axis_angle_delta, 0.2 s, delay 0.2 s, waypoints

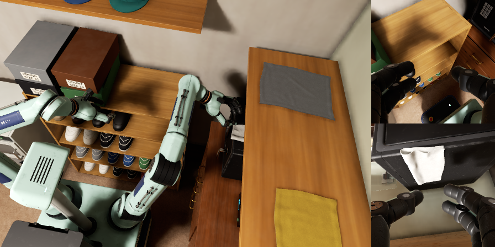R 474 -614 415, 3 -81 -59, 98 -9 17, 31, tips 0 -28 177, 15 26 178, -15 26 178. L 348 -55 472, 55 -32 -77, -50 -86 0, 59, tips 0 41 177, 15 -40 178, -15 -40 178. Camera -247 -434 1398, 54 3 -84, 16 -98 7

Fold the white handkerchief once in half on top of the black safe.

right position: -0.1 -1.2 -1.3; rotation: -0.71 0.47 -0.52 0.1; gripper: 3.0; thumb: 0.0 0.1 0.0; index: 0.0 -0.1 0.0; middle: 0.0 -0.1 0.0
left position: 0.1 -0.1 0.0; rotation: -0.03 -0.97 -0.25 0.2; gripper: 6.0; thumb: 0.0 0.0 0.0; index: 0.0 0.0 0.0
